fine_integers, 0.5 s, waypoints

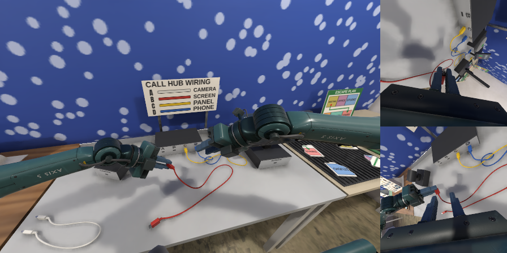R 413 -127 223, 48 52 -71, 8 -83 -55, 30. L 463 -1 128, 22 -72 -66, 42 -54 73, 10. Base. Camera 117 -18 507, 83 -17 -53, -20 -98 0
41303,-12748,22316,-24637,881,-6676,2989,46265,-52,12800,22033,6195,265,974,0,0,0

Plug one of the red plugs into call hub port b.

43537,-5928,16767,-24009,-580,-6501,2989,48047,-1638,13723,21687,2738,401,0,2,-1,0
